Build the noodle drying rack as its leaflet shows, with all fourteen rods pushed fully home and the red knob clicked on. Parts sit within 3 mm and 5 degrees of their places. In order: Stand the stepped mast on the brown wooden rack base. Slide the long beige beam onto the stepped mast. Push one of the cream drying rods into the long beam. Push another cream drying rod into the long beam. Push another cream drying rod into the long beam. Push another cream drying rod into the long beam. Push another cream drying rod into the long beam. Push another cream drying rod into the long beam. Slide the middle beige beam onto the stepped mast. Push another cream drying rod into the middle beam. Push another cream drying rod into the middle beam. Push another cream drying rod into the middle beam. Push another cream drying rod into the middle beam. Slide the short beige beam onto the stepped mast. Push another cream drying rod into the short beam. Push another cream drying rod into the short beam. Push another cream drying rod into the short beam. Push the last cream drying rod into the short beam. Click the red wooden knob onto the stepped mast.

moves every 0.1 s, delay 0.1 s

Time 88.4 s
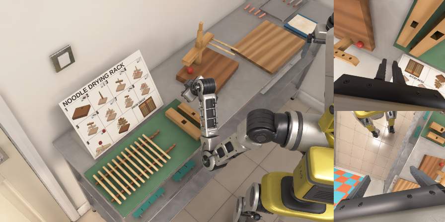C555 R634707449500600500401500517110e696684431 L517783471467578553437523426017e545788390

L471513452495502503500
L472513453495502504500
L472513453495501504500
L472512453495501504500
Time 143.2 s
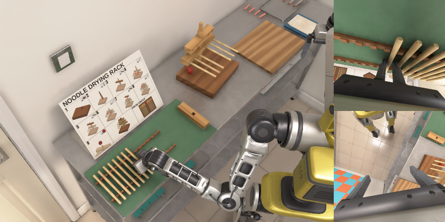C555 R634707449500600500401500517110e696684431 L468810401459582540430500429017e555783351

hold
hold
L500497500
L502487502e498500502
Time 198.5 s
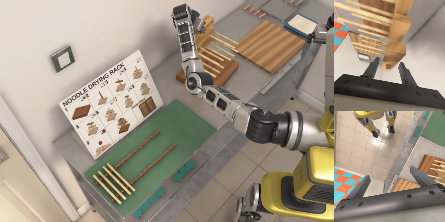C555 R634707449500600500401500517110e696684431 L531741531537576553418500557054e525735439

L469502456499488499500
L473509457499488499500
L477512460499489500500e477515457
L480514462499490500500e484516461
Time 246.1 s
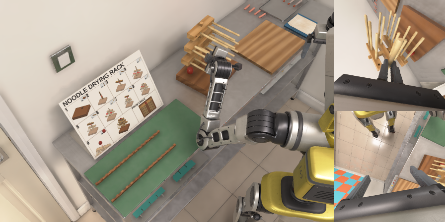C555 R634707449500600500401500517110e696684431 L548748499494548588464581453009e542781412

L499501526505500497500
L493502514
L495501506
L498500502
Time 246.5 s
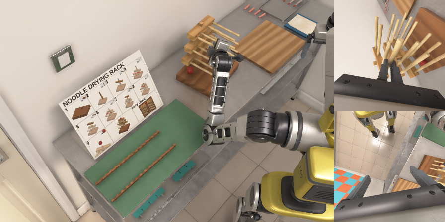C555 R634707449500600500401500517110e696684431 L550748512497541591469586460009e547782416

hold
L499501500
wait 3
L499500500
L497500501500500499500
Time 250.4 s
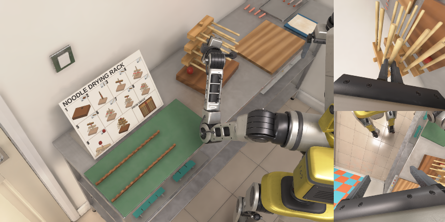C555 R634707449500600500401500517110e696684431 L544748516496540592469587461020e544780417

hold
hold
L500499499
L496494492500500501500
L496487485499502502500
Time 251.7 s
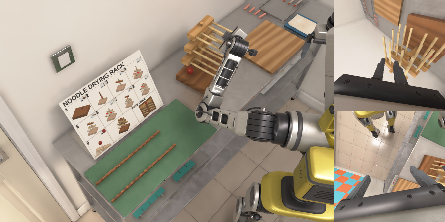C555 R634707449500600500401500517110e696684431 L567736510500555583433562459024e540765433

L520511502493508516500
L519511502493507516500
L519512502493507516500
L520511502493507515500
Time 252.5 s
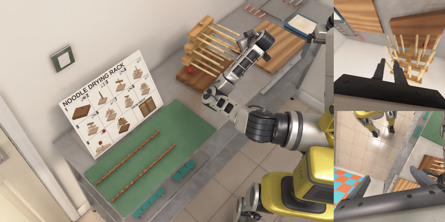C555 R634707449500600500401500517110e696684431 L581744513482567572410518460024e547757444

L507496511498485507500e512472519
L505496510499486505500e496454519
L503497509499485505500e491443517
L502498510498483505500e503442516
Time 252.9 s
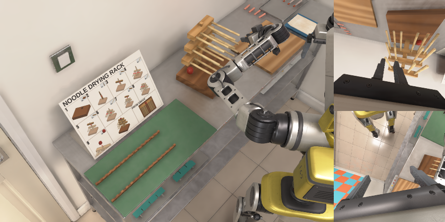C555 R634707449500600500401500517110e696684431 L584743518460566563420509440024e552745452

L502498511498483505500e514451513
L500500512498484506500e521463510
L495504513499487505500e520478507
L490510513500493502500e509494503
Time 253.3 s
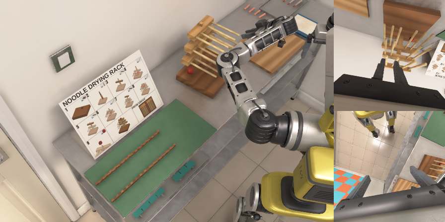C555 R634707449500600500401500517110e696684431 L584742523440563549437500422024e556724458

L489511510500498500500
L493506505
hold
hold
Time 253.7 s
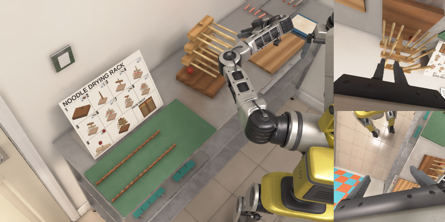C555 R634707449500600500401500517110e696684431 L581745526437562547440500420024e558723458

hold
L495506505
L491511509
L490512509
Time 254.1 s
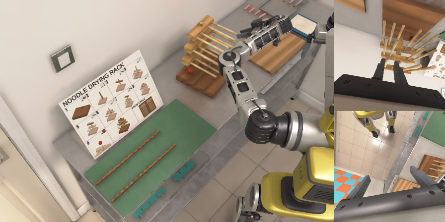C555 R634707449500600500401500517110e696684431 L579748528437563547440500420024e558724458

L492508507
L496504504
hold
hold
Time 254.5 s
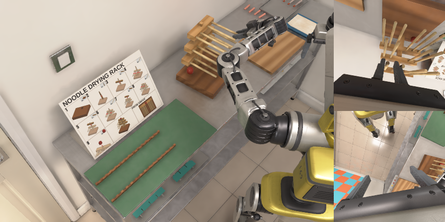C555 R634707449500600500401500517110e696684431 L577750530437562547440500420024e557725458

L500501500500500500487
hold
L500500500
hold
L500500500500500500513
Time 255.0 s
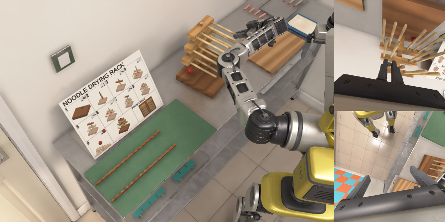C555 R634707449500600500401500517110e696684431 L577750530437562547440500420011e557725458

hold
hold
hold
L502498499
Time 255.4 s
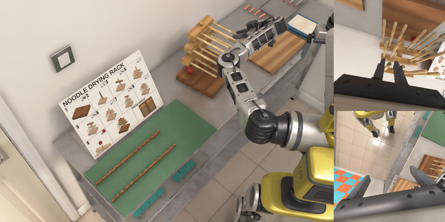C555 R634707449500600500401500517110e696684431 L577750530437562547440500420024e557725458

L508492494
L515485489
L521479484
Re500499500 L525476483e512480503
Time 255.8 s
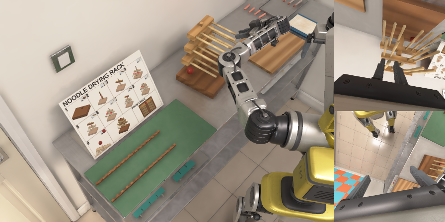C555 R634707449500600500401500517110e696684431 L581746527438562547440500420024e559723458

L524477484e512467502
L518481486e508467500
L510490491e504480499
L503497497
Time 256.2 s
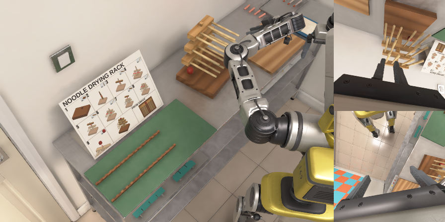C555 R634707449500600500401500517110e696684431 L590738521437562547440500420024e562713459

hold
hold
hold
hold
L491495500497501496500e490489497
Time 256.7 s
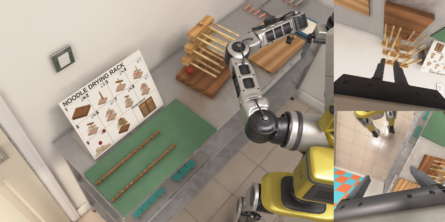C555 R634707449500600500401500517110e696684431 L590737520437562547440500420024e563711459

L480490499494502491500e476480492
L471485499492502486500e467475487
L467483498491503484500e465479485
L466480498491503483500e466488485
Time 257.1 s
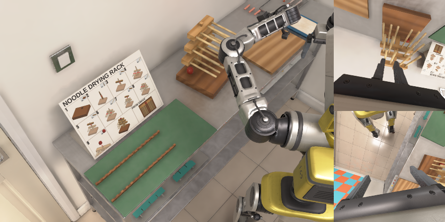C555 R634707449500600500401500517110e696684431 L583733520446572543439501421024e554704456

L467481497490503483500e471494486
L466481497490503483500e475494486
L466481497491503483500
L466485495491503483500
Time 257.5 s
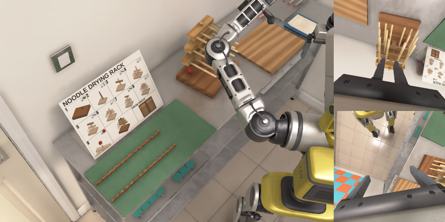C555 R634707449500600500401500517110e696684431 L567724519472590532436507424024e539700448

L468491493490503483500
L470498493490502483500
L473505492490502484500
L476514490491501484500
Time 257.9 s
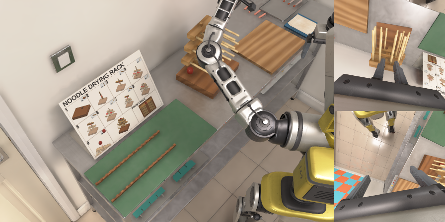C555 R634707449500600500401500517110e696684431 L553721516497598519435512425024e534701445

L478521489491500483500
L479528487490499483500
L480533486489498484524
L481534486489495486500
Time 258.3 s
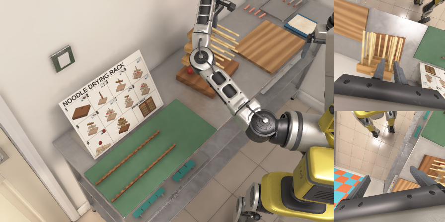C555 R634707449500600500401500517110e696684431 L545729512519598507438517423024e529706443

L482532487489491487500
L484527488489488489500
L486524490490486491500
L488521492490485494500
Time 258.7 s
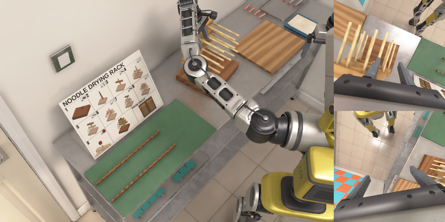C555 R634707449500600500401500517110e696684431 L537743506537593495451515414048e525713441

L489520493489485495500
L489519493489484495500
L489520493490484496500
L489519493490484496500
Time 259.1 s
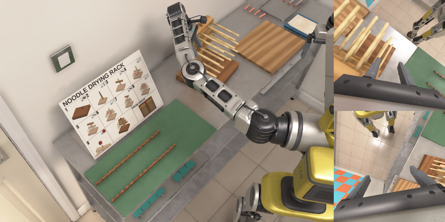C555 R634707449500600500401500517110e696684431 L533751503547588490473504404048e523718439

L489519494490484495500
L489519494490484495500
L490519494490484496500
L490517494490484496500
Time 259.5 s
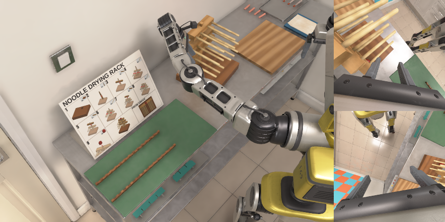C555 R634707449500600500401500517110e696684431 L527761500556582490499488401048e521723438

L490517494490484496500
L490517494490484495500
L490518495490484495500
L492520499494483495500
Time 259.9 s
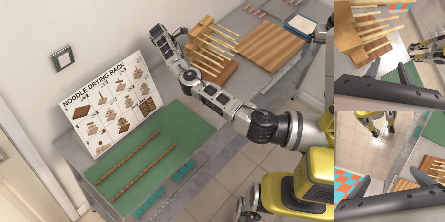C555 R634707449500600500401500517110e696684431 L523767498563577492519475405048e521725437

L495521503499483495500e486511481
L498521507505483496500e477509473
L501520510509483496500
L503518511511484496500
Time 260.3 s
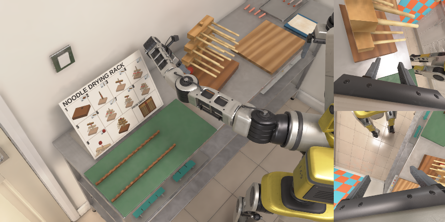C555 R634707449500600500401500517110e696684431 L521776499569572506539470413048e516730431

L504516512512485497500
L504516512512485497500
L503516512513484497500
L503516513513484497500
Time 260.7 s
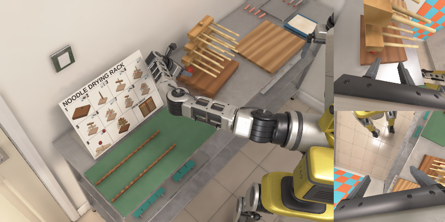C555 R634707449500600500401500517110e696684431 L523785504567564537560483422048e507732416

L503516514513485497500
L502516514513485497500
L502516512512485497500
L501515510510487497500
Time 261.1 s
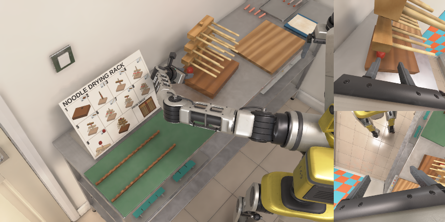C555 R634707449500600500401500517110e696684431 L524790509560554559574492433048e506733412

L501513509509488498500
L501512508509488498500
L501511508510488498500
L499511507509489498500
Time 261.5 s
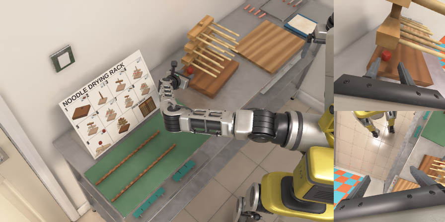C555 R634707449500600500401500517110e696684431 L525797514547540578586498449048e507745405

L499507504
L500502502502498499500
L500499501
L500501499500500500500
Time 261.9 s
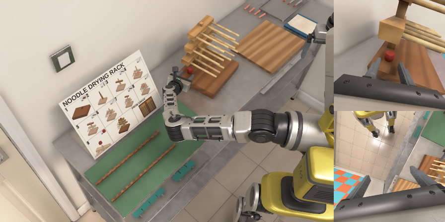C555 R634707449500600500401500517110e696684431 L524799515542534584590500456048e509750403

L500500500
L501500502
L504501508e505507505
L507502514e509511510
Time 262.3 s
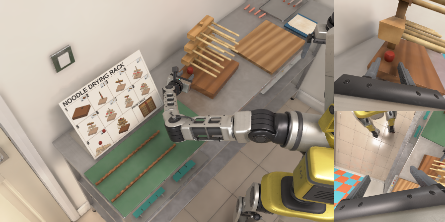C555 R634707449500600500401500517110e696684431 L524799516541534584590500456048e510752404

L508502517e511513512
L507503516500500501500e510511512
L506503513e509508511
L504502510e507505508
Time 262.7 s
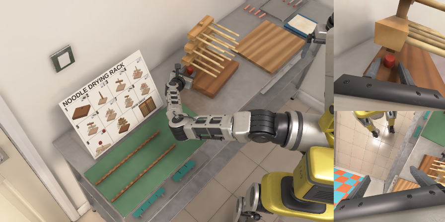C555 R634707449500600500401500517110e696684431 L527800522542534584590500456048e513756408

L502501505e504503504
hold
hold
L500500500500500500460
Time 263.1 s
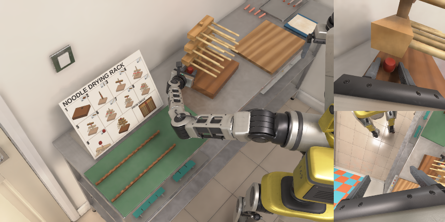C555 R634707449500600500401500517110e696684431 L529801524541534584590501456048e515757411

L500500500500500500460
L500500500500500500460
L500500500500500500490
L499498497500500500490
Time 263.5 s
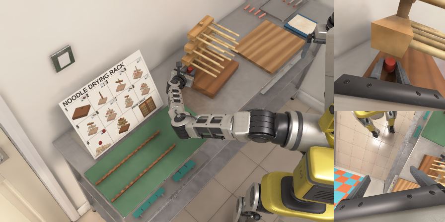C555 R634707449500600500401500517110e696684431 L529801524541534584590501456033e515757411

L497491490503500499490
L494485482507500499500e494505475
L492482473513501498500e501518465
L490481466517502497500e511530459
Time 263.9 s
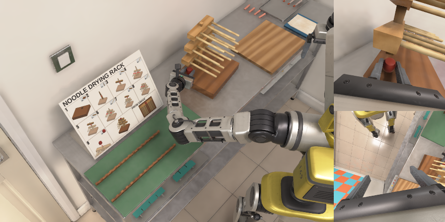C555 R634707449500600500401500517110e696684431 L527795517542525587589503455033e513760401

L487479463519502496500e520535460
L486476465518503495500e522531470
L490469476511507492500e512515488
L494464490502511489500e501500506
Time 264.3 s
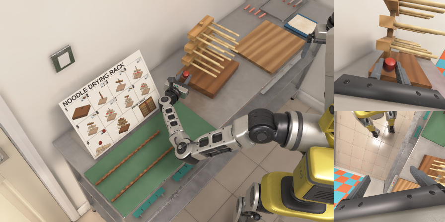C555 R634707449500600500401500517110e696684431 L522787504546504589588508454033e519770390

L499465504495513488500e492488520
L502468512491514489500
L502467514490514490500
L501462513491514491500e492479534
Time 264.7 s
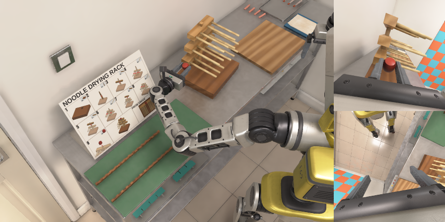C555 R634707449500600500401500517110e696684431 L521772506563501578577490438033e517766396

L501454512495514493500e496479537
L502447510501515496500e498474539
L502443507507514500500
L503443505511512503500
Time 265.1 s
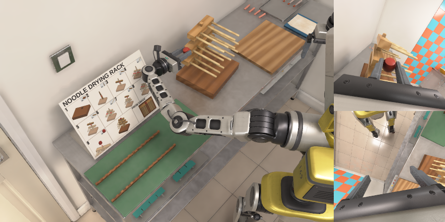C555 R634707449500600500401500517110e696684431 L522752511578498562561481423033e514755411

L504445508512509505500
L506450513511505506500
L510459521506498508500
L514471527500491510500
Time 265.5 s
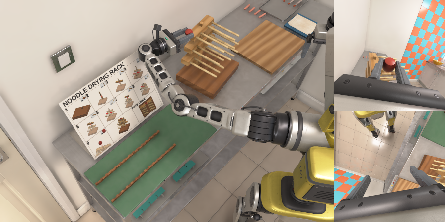C555 R634707449500600500401500517110e696684431 L524730515585496553553498415033e516744425

L515486527495486509500
L515499525493484507500
L514506524492483507500
L514506524491483507500
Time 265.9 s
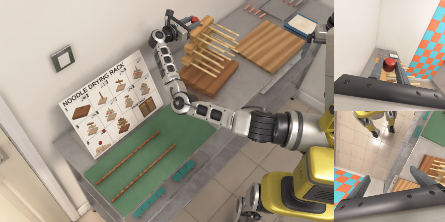C555 R634707449500600500401500517110e696684431 L530725526573511568568500427033e515742425

L513506524491483506500
L513507524491483506500
L513509523491483506500
L512511520492485506500
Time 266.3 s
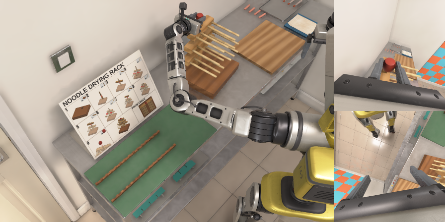C555 R634707449500600500401500517110e696684431 L536728536552528581584499446033e514739425

L508515513496491504500
L504516506498496501500e500501499
L501511501
hold
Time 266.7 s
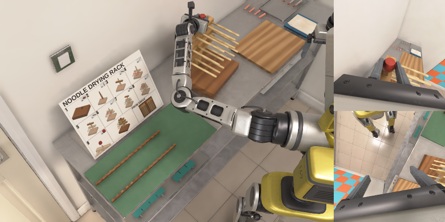C555 R634707449500600500401500517110e696684431 L539734541541535584590500456033e515738427

hold
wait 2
L500502500501500501500
L500504501
L499506501
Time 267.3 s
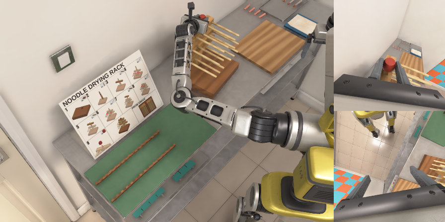C555 R634707449500600500401500517110e696684431 L539735541541534584590501456033e515738426

L499506500
L499505499
L500505499
L500506500
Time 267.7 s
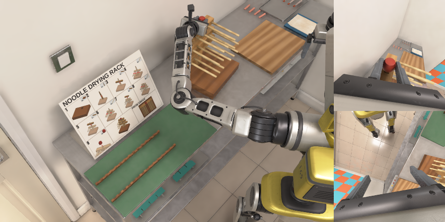C555 R634707449500600500401500517110e696684431 L538737541541534585590501456033e515739426

L500508500500500500500
L500506501
L500504500
L499505500
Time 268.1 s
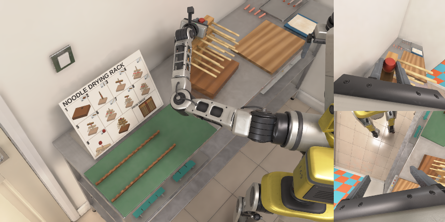C555 R634707449500600500401500517110e696684431 L538739541541534585590501456033e514740425

L499507500
L499509500
L500510501
hold
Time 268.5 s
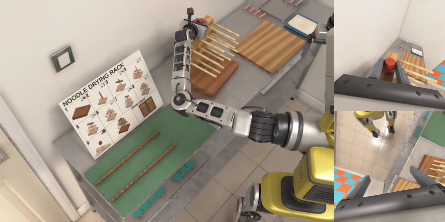C555 R635706448500600500401500517110e696684431 L538739541541532585590501456033e514741424

hold
hold
L500509501
L500508501
L500507501
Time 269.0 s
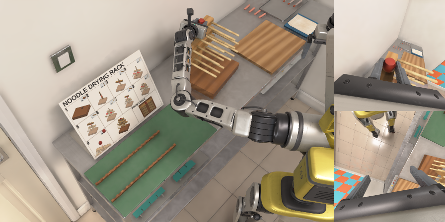C555 R635707448500600500401500517110e696684431 L538739541541532585590501456033e514741425

L501505501
L501504500
L500503500
L500501500
